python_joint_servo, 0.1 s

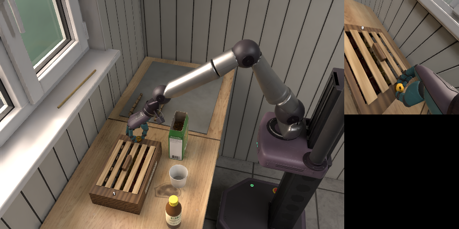R joints -14 40 1 82 18 23 -28, 657 204 103, 0 0 -100, 88 47 0, 17, tips 14 30 124, 24 63 126, 5 62 125, -10 43 56, -22 42 51. Torso joints 681. Base. Camera 284 983 1052, 20 -70 -69, -96 -27 -1
arm.servo_j([-0.247, 0.692, 0.026, 1.432, 0.315, 0.405, -0.483])
arm.gripper.move(0.017)
arm.move_thumb(0.014, 0.030, 0.124)
arm.move_index(0.024, 0.063, 0.126)
arm.move_middle(0.005, 0.062, 0.125)
arm.move_ring(-0.010, 0.043, 0.056)
arm.move_little(-0.022, 0.042, 0.051)
torso.move(0.681)
base.move(0.000, 0.000, 0.000)

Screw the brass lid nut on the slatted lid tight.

arm.servo_j([-0.364, 0.687, -0.113, 1.448, 0.299, 0.381, -0.305])
arm.gripper.move(0.002)
arm.move_thumb(0.018, 0.060, 0.112)
arm.move_index(0.020, 0.044, 0.119)
arm.move_middle(0.005, 0.049, 0.119)
arm.move_little(-0.021, 0.041, 0.051)
